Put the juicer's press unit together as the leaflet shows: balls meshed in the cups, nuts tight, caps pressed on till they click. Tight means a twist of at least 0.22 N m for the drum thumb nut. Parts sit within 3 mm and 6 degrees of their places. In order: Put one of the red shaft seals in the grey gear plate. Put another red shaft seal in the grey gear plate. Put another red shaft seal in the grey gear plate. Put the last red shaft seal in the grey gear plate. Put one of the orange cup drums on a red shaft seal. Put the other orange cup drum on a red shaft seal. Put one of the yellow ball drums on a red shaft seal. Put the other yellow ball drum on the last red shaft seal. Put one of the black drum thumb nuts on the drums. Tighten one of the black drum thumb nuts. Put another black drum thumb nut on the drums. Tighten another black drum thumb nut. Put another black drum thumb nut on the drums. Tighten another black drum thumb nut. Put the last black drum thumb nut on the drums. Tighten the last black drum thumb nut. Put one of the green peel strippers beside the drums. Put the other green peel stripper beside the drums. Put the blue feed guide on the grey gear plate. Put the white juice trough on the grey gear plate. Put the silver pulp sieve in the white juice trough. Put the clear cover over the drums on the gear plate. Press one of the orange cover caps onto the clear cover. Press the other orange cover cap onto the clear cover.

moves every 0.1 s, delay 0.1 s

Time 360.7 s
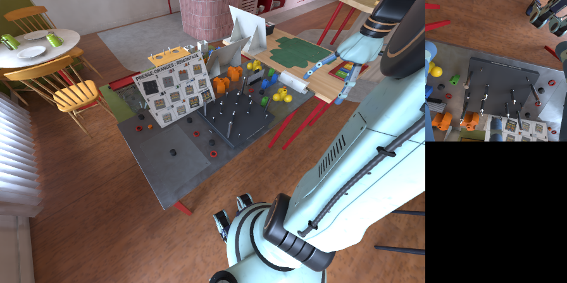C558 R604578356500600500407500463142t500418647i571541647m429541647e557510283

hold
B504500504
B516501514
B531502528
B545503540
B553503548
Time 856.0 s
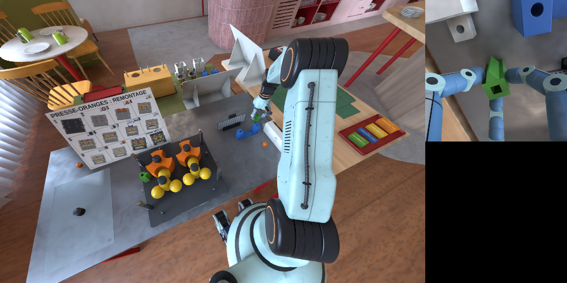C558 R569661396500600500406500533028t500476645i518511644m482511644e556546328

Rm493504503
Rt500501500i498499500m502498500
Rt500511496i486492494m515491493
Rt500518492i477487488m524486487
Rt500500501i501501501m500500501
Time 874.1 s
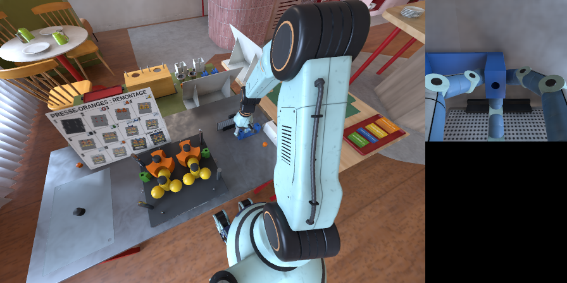C558 R540661366500600500401500512019t500481644i515509644m486508643e541529314

Rt500514493i482489489m516491490
Ri483489489m516491491
Rt500513494i483489490m515491492
Ri484490491m514492492
R499496500t500512494i485490491
R499492500t500511495m513492493
R499487500i486491492m512493493
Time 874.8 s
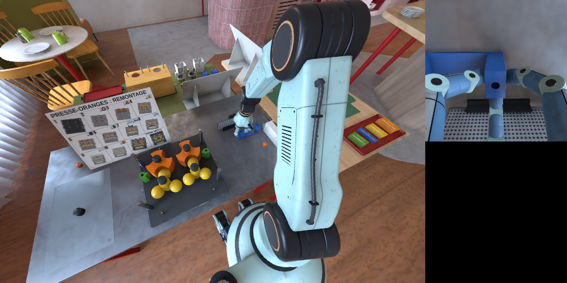C558 R539660366500600500401500512020t500480644i515509644m486508644e541528313

R499483500t500511495i487491493
R498477500i488492493m512494494
R497473500t500511495i489492494m511495494
R496471500t500510495m511495495
R495470500i490492494m510495495
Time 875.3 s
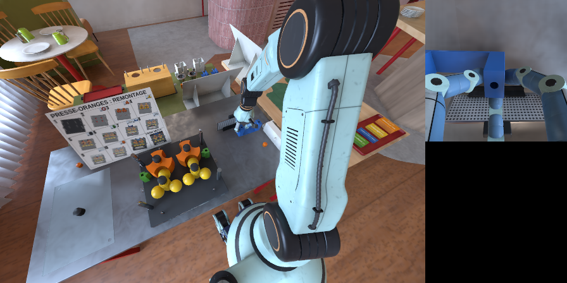C558 R538650366499600500401499512020t500480645i515509644m485508644e541523307

R495470499
R494469499
R494469500
R495472500t500511495
R497483500
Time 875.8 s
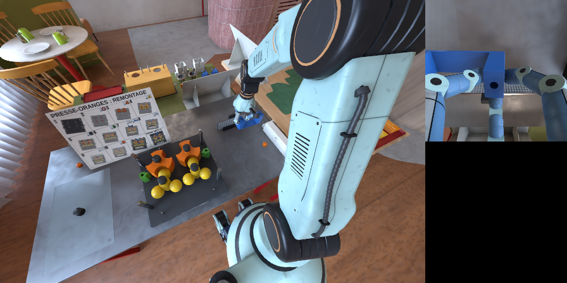C558 R536633366499600500401499512020t500479645i515508644m485508644e541517297

R499494500
hold
hold
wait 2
R500500501
hold
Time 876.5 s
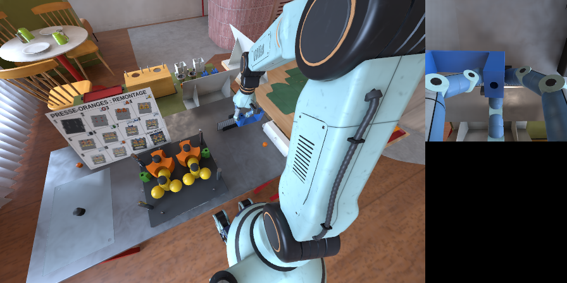C558 R535629366499600500401499512020t500479645i515508644m485508644e541516295

hold
R500500500
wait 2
R489486499500500499500
R478472497501500498500
R473469494
R471473493500500499500
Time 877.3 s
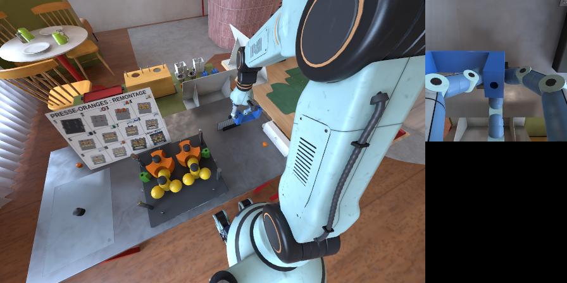C558 R530623365501600500401501513020t500479645i515508644m485508644e540514292

R467481493500500499500
R464487493500500498500
R462493492
R462497491500500499500i491492495m510494495
R462499491
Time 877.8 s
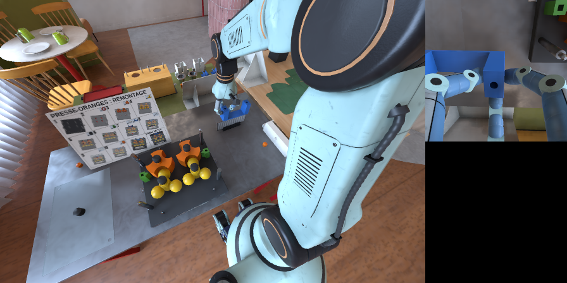C558 R512613362504600501401504513020t500479645i515508644m485508644e536513287

R461499490500500499500
R462499491500500499500
R463499492500500499500m509495495
R462500491
R461500490500500499500
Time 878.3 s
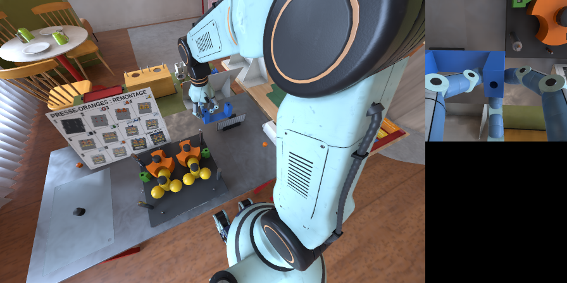C558 R491613357506600501401506513020t500479645i516508644m486507644e529515289

R461500489m508495496
R461500489
R461500489
R462500488500500500500i492492496
R462501487
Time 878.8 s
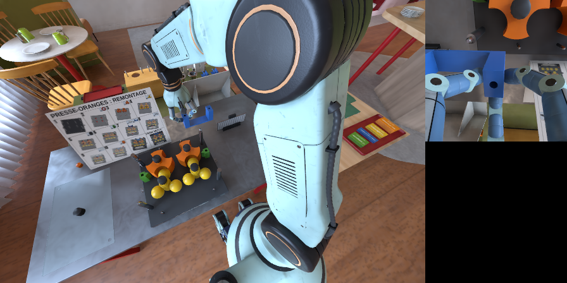C558 R469613351507600501401507513020t500479645i516508644m486507644e520519291

R463501487
R462500487
R462501487m507496496
R463502486
R464504487t500510495m506496497
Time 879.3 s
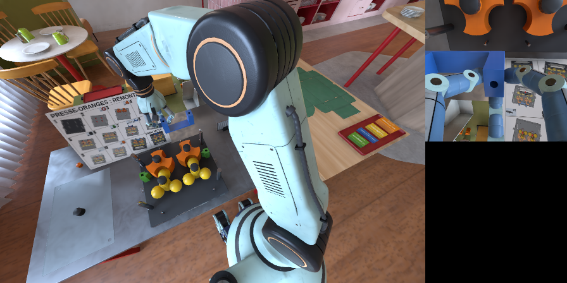C558 R449613344508600501401508513020t500479645i516508644m486508644e508524292

R469512489
R476522492i492493495m505496497
R486530496
R496534500
R500531500i492492495m507495496
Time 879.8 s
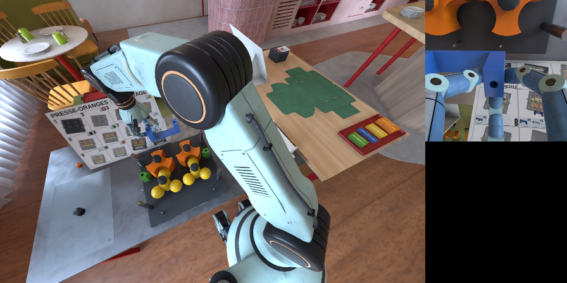C558 R434622339508600501401508513020t500479645i516508644m486507644e498532294

R501525500t500512494i491491495m508495496
R501518500i490491495
R501512500
R501506500i490491494
hold
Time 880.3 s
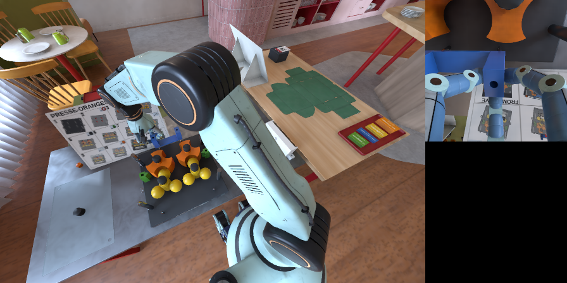C558 R434635340507600501401507513020t500479645i516508644m486507644e495536296

hold
hold
R500502500
R500504499
R499507499
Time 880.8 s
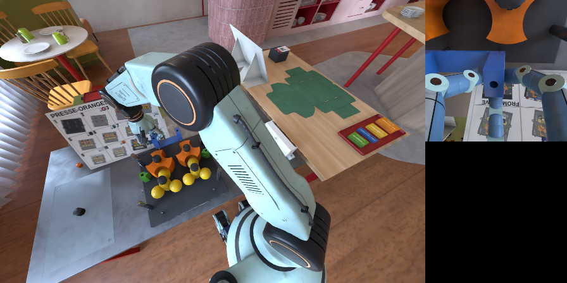C558 R434636340507600501401507513020t500479645i516508644m486507644e495536296

R499509499500500499500
R499508499
R499505499
R500502499
hold
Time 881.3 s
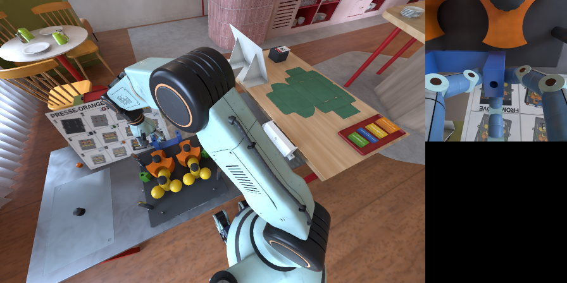C558 R434640339508600501401508513020t500479645i516508644m486507644e494538296

R500500500
hold
Rt501512494m506495497
hold
R501500500
R501501501
hold
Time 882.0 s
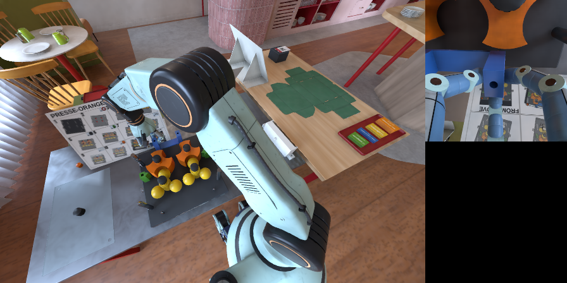C558 R434640339508600501401508513020t500479645i516508644m486507644e494538296

hold
R501501500
R501502500
R500502500
R500502500
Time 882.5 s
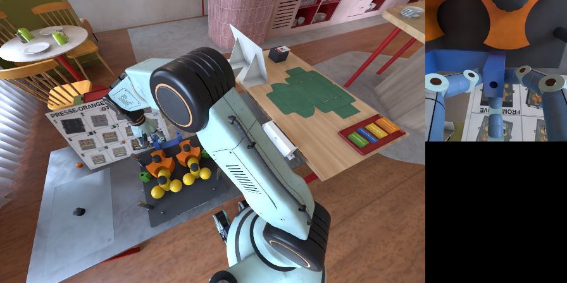C558 R434641339508600501401508513020t500479645i516508644m485507644e494538297

R500502500
R501502500
R500502500
R500502500
R500502500
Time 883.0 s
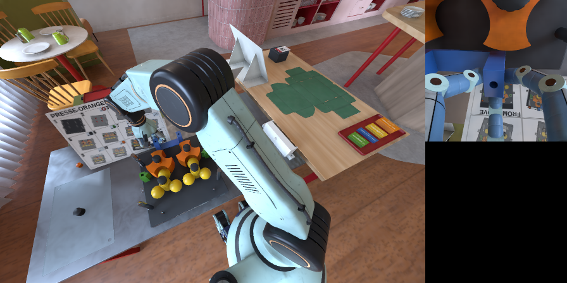C558 R434642339508600501401508513020t500479645i516508644m485507644e493538297

R500502500t501512494i491491495m506496497
R500502500
R500502500
R500502500
R500503500
